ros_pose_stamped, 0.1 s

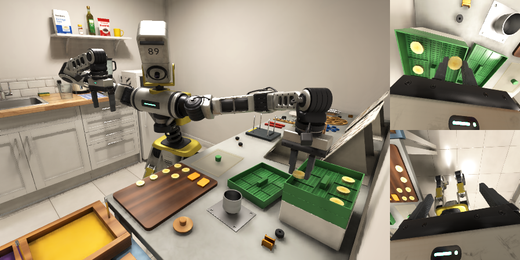R 281 -111 262, 0 0 -100, 0 -100 0, 110. L 212 683 167, 0 -1 -100, -18 -98 1, 31. Base. Camera 809 716 486, -78 -52 -35, -55 83 0
right_pose: {position: {x: 0.2811, y: -0.1107, z: 0.2617}, orientation: {x: -1.000, y: 0.000, z: 0.000, w: 0.000}}
right_gripper: {position: 0.1100}
left_pose: {position: {x: 0.2118, y: 0.6828, z: 0.1670}, orientation: {x: 0.996, y: -0.092, z: -0.001, w: 0.003}}
left_gripper: {position: 0.0315}
base: {forward: 0.0000, left: 0.0000, turn_left: 0.000}

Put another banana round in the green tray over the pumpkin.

right_pose: {position: {x: 0.2810, y: -0.1109, z: 0.2617}, orientation: {x: -1.000, y: 0.000, z: 0.000, w: 0.000}}
left_pose: {position: {x: 0.2126, y: 0.6901, z: 0.1635}, orientation: {x: 0.996, y: -0.092, z: -0.001, w: 0.001}}
left_gripper: {position: 0.0255}
